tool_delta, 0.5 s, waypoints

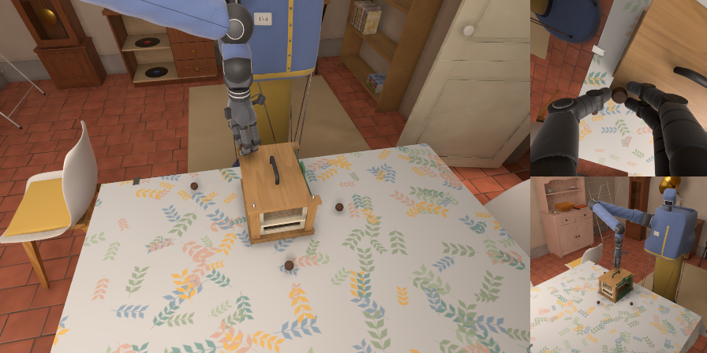R -71 585 688, 0 100 0, 55 0 -84, 22, tips 0 -23 177, 15 21 178, -15 21 178. Base. Camera 785, 0 73 68, 100 0 0

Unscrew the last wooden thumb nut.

R499500500500500487479t500517493i500486495m500485496 B500500500
